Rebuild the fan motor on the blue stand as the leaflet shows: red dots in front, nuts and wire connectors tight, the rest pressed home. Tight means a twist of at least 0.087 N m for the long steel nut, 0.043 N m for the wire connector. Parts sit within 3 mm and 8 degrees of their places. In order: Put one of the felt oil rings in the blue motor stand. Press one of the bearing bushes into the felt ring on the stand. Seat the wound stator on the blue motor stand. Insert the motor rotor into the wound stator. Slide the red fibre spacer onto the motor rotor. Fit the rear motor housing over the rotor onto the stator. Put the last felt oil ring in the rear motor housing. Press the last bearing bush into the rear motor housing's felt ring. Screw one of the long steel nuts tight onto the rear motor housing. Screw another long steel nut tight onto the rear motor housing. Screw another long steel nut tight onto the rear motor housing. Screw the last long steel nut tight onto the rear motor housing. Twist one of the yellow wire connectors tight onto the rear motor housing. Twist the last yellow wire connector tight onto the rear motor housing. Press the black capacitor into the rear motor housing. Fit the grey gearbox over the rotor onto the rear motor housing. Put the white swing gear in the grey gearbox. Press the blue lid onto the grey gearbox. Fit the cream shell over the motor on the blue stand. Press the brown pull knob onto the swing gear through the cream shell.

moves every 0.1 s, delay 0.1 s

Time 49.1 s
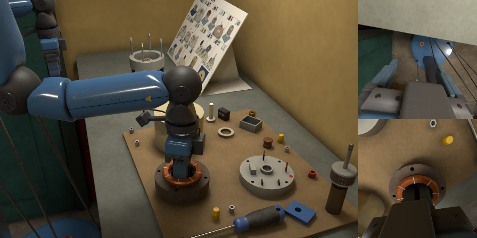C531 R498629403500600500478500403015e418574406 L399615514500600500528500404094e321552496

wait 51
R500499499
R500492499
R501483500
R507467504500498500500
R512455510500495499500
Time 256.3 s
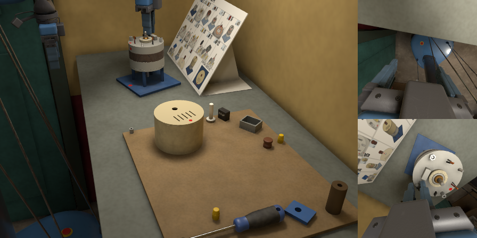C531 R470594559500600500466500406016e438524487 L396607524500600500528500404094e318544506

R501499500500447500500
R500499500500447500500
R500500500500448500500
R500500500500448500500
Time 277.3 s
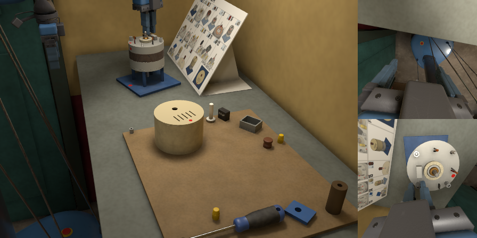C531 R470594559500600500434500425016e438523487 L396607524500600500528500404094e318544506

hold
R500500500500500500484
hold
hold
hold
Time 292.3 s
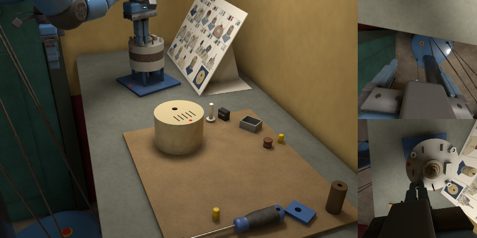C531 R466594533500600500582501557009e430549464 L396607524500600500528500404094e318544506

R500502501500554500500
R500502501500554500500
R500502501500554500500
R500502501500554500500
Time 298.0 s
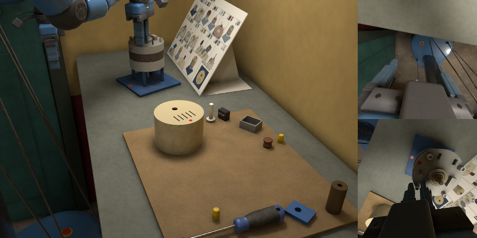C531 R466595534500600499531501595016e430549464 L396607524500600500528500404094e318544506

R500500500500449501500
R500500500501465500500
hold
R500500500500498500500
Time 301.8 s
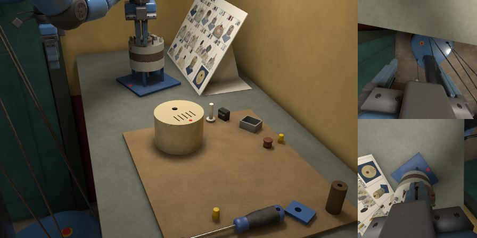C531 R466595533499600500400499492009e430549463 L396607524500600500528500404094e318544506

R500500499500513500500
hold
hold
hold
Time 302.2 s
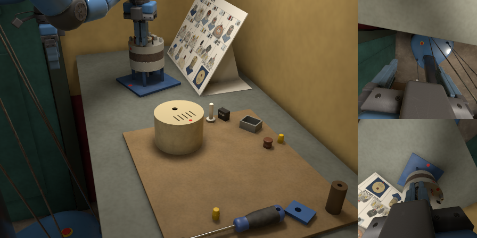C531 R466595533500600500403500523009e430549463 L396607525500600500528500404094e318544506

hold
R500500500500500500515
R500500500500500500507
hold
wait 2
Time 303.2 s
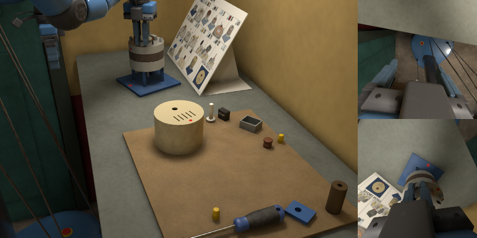C531 R466595533500600500403500523016e430549463 L396607524500600500528500404094e318544506

R499499500500471500500
R500500500500454500500
R500500500500448500500
R500500500500448500500
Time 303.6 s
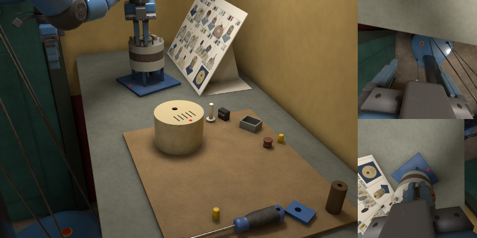C531 R466595533500600500404500474016e430549463 L396607524500600500528500404094e318544506

R500499500500448500500
R500499500500448501500
R500499500500447501500
R500500500500447500500
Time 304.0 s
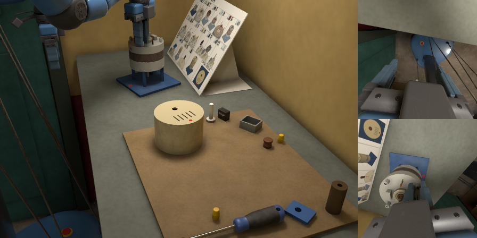C531 R466595533499600499452499412016e430549464 L396607524500600500528500404094e318544506

R500500500501448500500
R500500500500448501500
R500500500500447500500
R500499500501447500500
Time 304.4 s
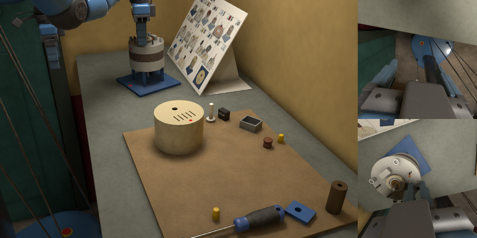C531 R466595533499600499520500402016e430549464 L396607524500600500528500404094e318544506

R500500499500448500500
R500500500500448500500
R500500500500448500500
R500499500500448500500
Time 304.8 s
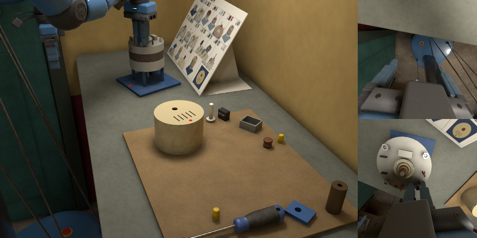C531 R466595534500600500590500456016e430549463 L396607524500600500528500404094e318544506

R500500500500447501500
R500500501500447501500
R500500500500448500500
R500499500501448500500
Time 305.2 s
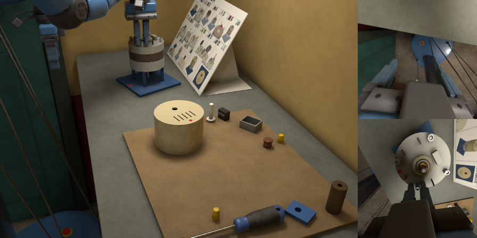C531 R466595534499600499594501534016e431549464 L396607524500600500528500404094e318544506

R500499500501448500500
R500499500500448500500
R500500499500447500500
R500500500500447500500
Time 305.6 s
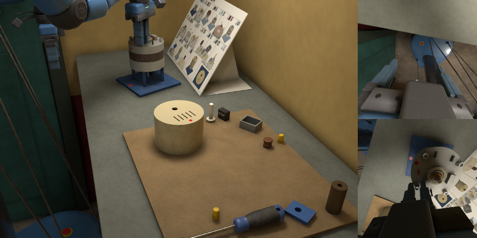C531 R466595534499600499541501591016e430549464 L396607524500600500528500404094e318544506

R500500500500448500500
R500499500501456500500
R500500500501477500500
R500500500500493500500
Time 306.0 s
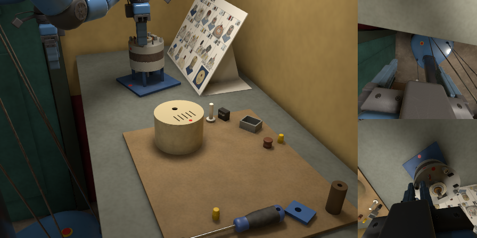C531 R466595534500600500473500596016e430549464 L396607524500600500528500404094e318544506

hold
R500499500500501500484
R500500500
hold
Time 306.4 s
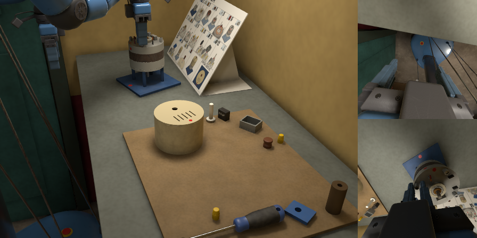C531 R466595534500600500471500596016e430549464 L396607524500600500528500404094e318544506

hold
hold
hold
R499500501500508500500
R499500501500528500500
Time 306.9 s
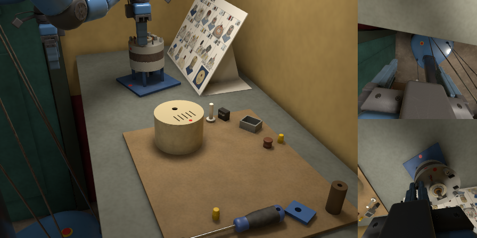C531 R466595533500600499471500596009e430549464 L396607524500600500528500404094e318544506

R499500501500546500500
R499500501500552500500
R499500501500553500500
R499500501500553500500
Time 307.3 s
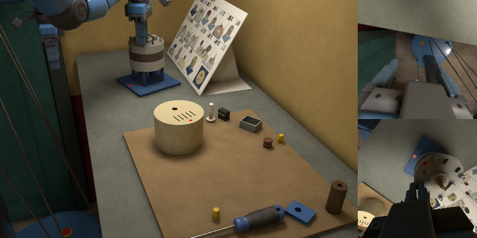C531 R466595533500600500529501596009e430549463 L396607524500600500528500404094e318544506

R500500501500553500500
R500500501500553500500
R500500501500553500500
R500500502499553500500
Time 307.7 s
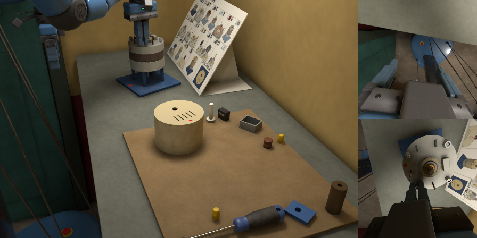C531 R466595533499600500584501554009e430549463 L396607524500600500528500404094e318544506

R500500502499553500500
R500500502500553500500
R500500502500553499500
R500500501500553499500
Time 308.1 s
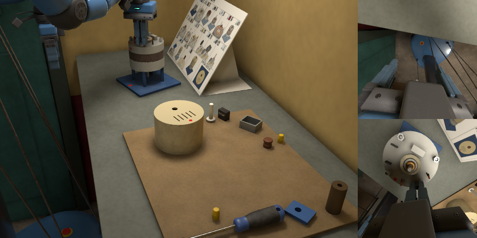C531 R466595533499600499594501467009e430549464 L396607524500600500528500404094e318544506

R500500501500553499500
R500500502500553500500
R500500502500553500500
R501500501500553499500
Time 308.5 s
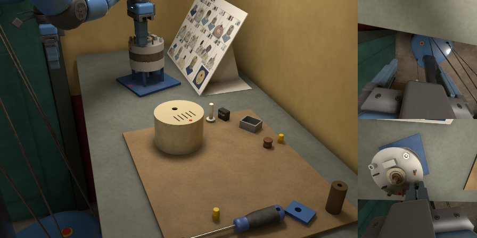C531 R466595533499600499542499409009e430549464 L396607524500600500528500404094e318544506

R501500501500553499500
R501500501500553499500
R501500501500552499500
R501500501500552499500
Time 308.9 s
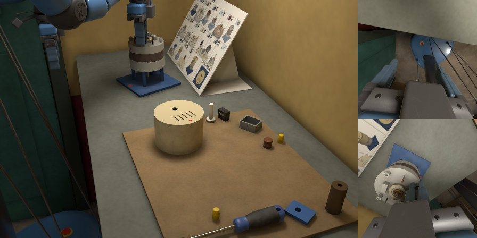C531 R466595533499600500462499407009e430549463 L396607524500600500528500404094e318544506

R501500500500553499500
R500500500500553500500
R500500500499552500500
R500500500499552500500
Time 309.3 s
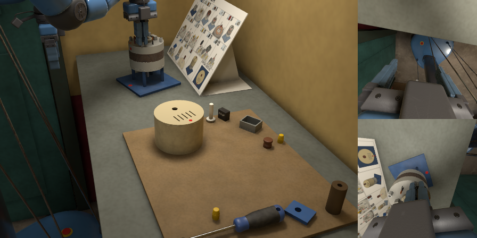C531 R466595533500600500407500463009e430549463 L396607524500600500528500404094e318544506

R500500500500544500500
R500500500500524500500
hold
hold
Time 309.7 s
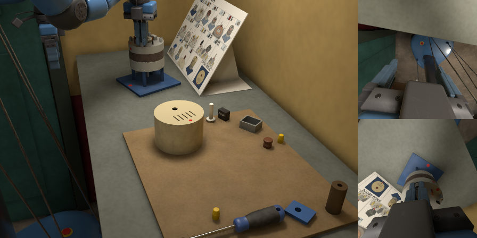C531 R466595533499600500403499522009e430549463 L396607524500600500528500404094e318544506

R499500500500500500514
R499500500500500500507
hold
hold
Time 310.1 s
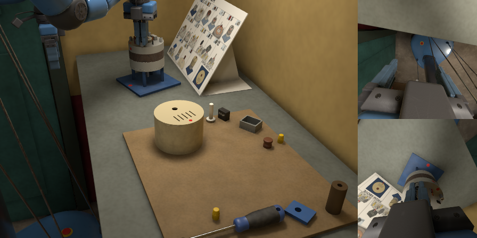C531 R466595533499600500403499523016e430549463 L396607524500600500528500404094e318544506

hold
hold
R501500499500498500500
R501500499500482500500
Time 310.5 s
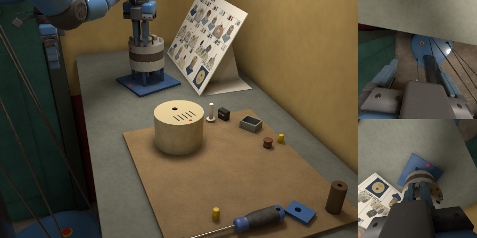C531 R466595533499600500403499523016e430549463 L396607524500600500528500404094e318544506

R500499500500461500500
R499499500500450500500
R500500500500448500500
R500500500500447500500
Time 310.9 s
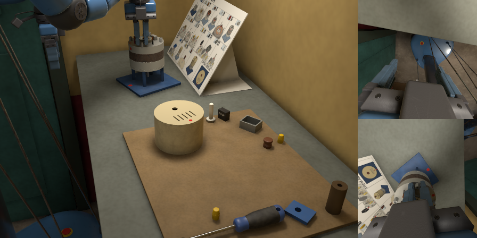C531 R466595533500600499403499474016e430549463 L396607524500600500528500404094e318544506

R501500500501447501500
R500500500501448501500
R500500500500448500500
R500499500500447500500
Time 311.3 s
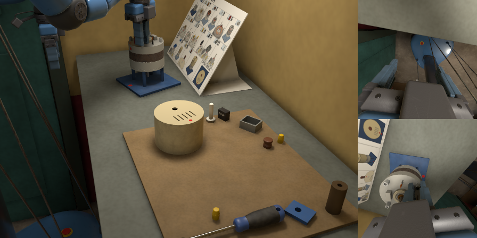C531 R466595533499600500443499418016e430549463 L396607524500600500528500404094e318544506

R500499501500447500500
R500499501500448500500
R500499500500448500500
R500500499500448501500
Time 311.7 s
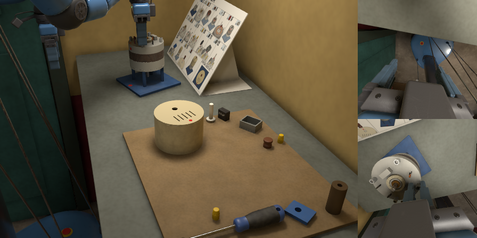C531 R466595533500600499530500405016e430549464 L396607524500600500528500404094e318544506

R500500499500447501500
R500500500501447500500
R500500501501448500500
R500500500500448500500
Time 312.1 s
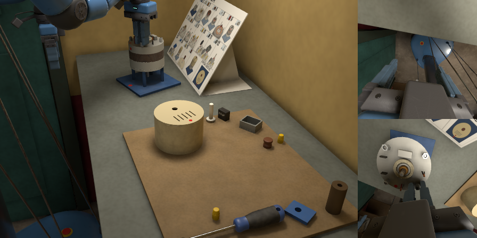C531 R466595533499600500590500456016e430549463 L396607524500600500528500404094e318544506

R500499500500448500500
R500499500500447500500
R500499500500447500500
R499500500500448500500
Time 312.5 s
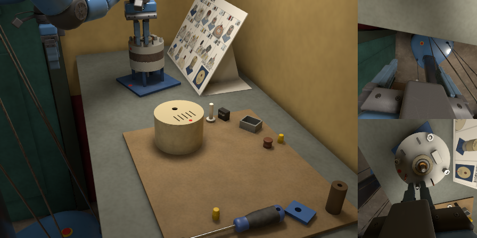C531 R466595534499600500594501534016e430549464 L396607524500600500528500404094e318544506

R499500500500448500500
R500500500500447500500
R500500500500448501500
R500499500501448501500
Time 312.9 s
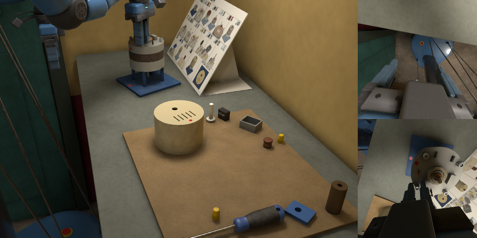C531 R466595534500600499540501591016e430549464 L396607524500600500528500404094e318544506

R500499500501449500500
R500500500500465500500
hold
R500500500500498500500
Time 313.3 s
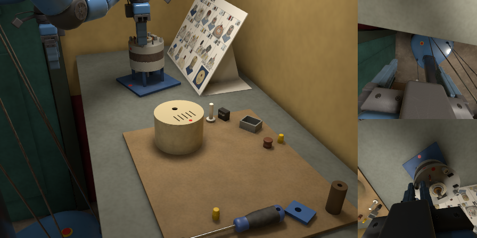C531 R466595534499600499476500597016e430549464 L396607524500600500528500404094e318544506

R500500500500500500484
hold
hold
hold
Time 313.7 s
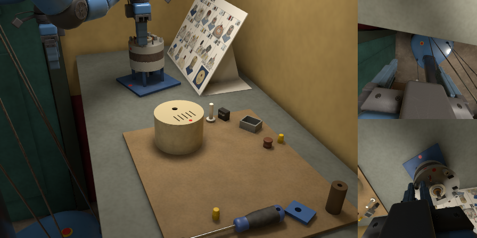C531 R466595534499600499471501596012e430549464 L396607524500600500528500404094e318544506

hold
hold
R499500501501502500500
R500500501501518500500
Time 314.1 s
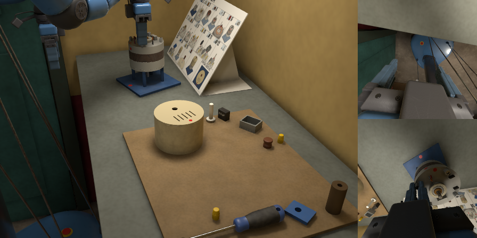C531 R466595533499600499471501596009e431549464 L396607524500600500528500404094e318544506

R500500501500539500500
R500500501500550499500
R500500501500553499500
R500500502500553500500
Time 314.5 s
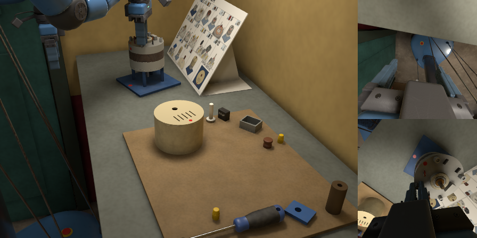C531 R466595533499600500519501598009e430549463 L396607524500600500528500404094e318544506

R500500502500553500500
R500500502500553500500
R500500502500553500500
R500500502500553500500
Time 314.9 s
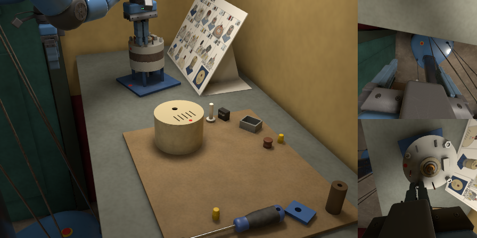C531 R466595533499600500589501545009e430549463 L396607524500600500528500404094e318544506

R500500501500553500500
R500500501500553500500
R500500501499554500500
R500500502499553500500
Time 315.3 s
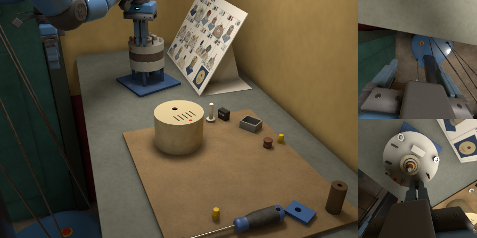C531 R466595533499600500594501467009e430549463 L396607524500600500528500404094e318544506

R500500502500553499500
R500500502500553499500
R501500501500553500500
R501500501500553500500
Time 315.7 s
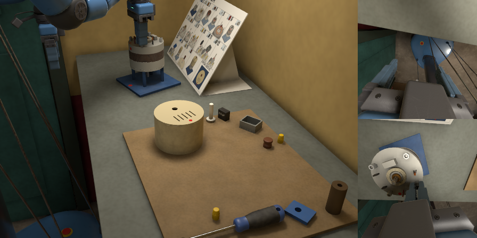C531 R466595533499600499541500409009e430549464 L396607524500600500528500404094e318544506

R501500502500553499500
R500499501500553499500
R500500501500553499500
R500500501500552500500
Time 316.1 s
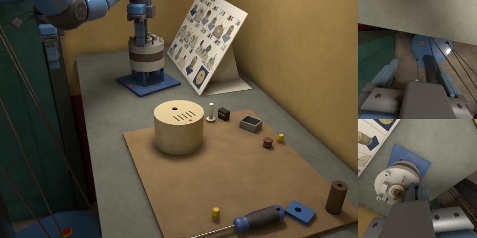C531 R466595533499600500463499407009e430549463 L396607524500600500528500404094e318544506

R500500501500552500500
R500500501499553500500
R500500501499553500500
R500500500500552499500
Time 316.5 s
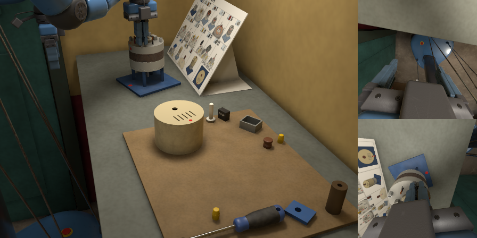C531 R466595533499600499407499463009e430549464 L396607524500600500528500404094e318544506

R500500500500551499500
R500500500500534500500
R500500500500513500500
hold
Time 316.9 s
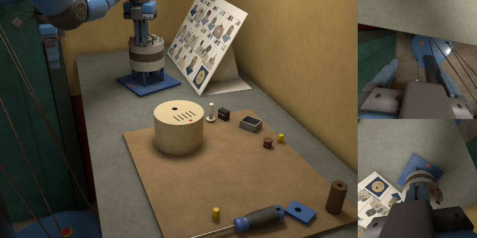C531 R466595533500600500402500522009e430549463 L396607524500600500528500404094e318544506

hold
R500500500500500500514
R500500500500500500507
hold
hold
